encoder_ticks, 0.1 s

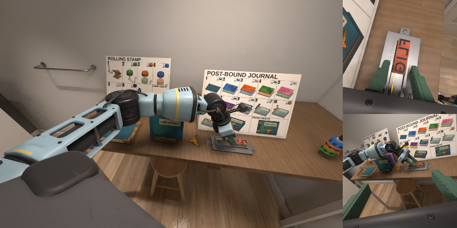R joints 30 49 63 143 -60 87 12, 296 -319 319, 62 73 -28, 71 -68 -21, 110. L joints 107 19 -87 77 -90 53 -14, 616 -22 41, 20 -53 -82, -93 -36 0, 37. Torso joints 408. Base. Head 30 40. Camera 187 42 465, 66 38 -64, 50 -87 0
2391,2600,2761,3677,1363,3040,2187,110,3266,2264,1053,2919,1020,2655,1885,37,408,0,0,2048,2389,2501

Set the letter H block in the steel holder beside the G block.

2392,2600,2761,3677,1363,3040,2187,110,3312,2296,1067,2959,1031,2701,1934,37,408,0,0,2048,2389,2501
